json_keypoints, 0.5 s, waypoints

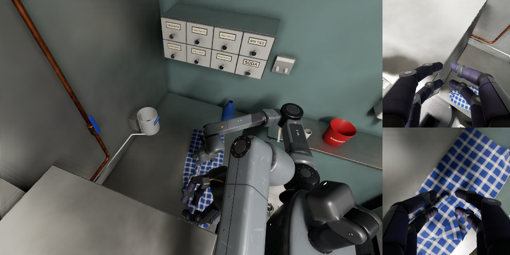R 503 -348 78, 25 -23 -94, -67 -74 0, 40, tips 22 -30 176, 22 30 176, -22 30 176, -22 -30 176. L 420 60 497, 56 32 -77, 50 -87 0, 14, tips 22 16 176, 22 -17 176, -22 -16 176, -22 16 176. Camera 364 235 1078, 22 -60 -77, -93 -36 1
{"right": {"points": [473.0, -320.8, 191.2, 523.5, -325.9, 78.3, 483.2, -370.7, 78.4], "thumb": [22.2, -29.7, 175.9], "index": [22.1, 29.8, 176.2], "middle": [-22.1, 29.9, 175.9], "ring": [-22.1, -29.6, 176.1]}, "left": {"points": [353.3, 21.5, 588.9, 428.5, 45.4, 496.9, 411.4, 75.0, 496.9], "thumb": [22.1, 16.5, 175.7], "index": [22.1, -17.0, 176.0], "middle": [-22.1, -16.0, 175.7], "ring": [-22.1, 16.0, 175.7]}}

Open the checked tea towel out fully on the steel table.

{"right": {"points": [462.5, -318.2, 142.6, 511.5, -303.9, 29.8, 490.8, -360.7, 29.8], "thumb": [22.2, -30.0, 175.8], "index": [22.1, 30.0, 176.4], "middle": [-22.1, 29.7, 175.9], "ring": [-22.1, -29.3, 176.0]}, "left": {"points": [353.1, 21.6, 588.9, 428.4, 45.4, 497.0, 411.1, 75.2, 497.0], "thumb": [22.1, 16.3, 175.2], "index": [22.1, -17.1, 175.7], "middle": [-22.1, -16.4, 175.8], "ring": [-22.1, 16.4, 175.8]}}
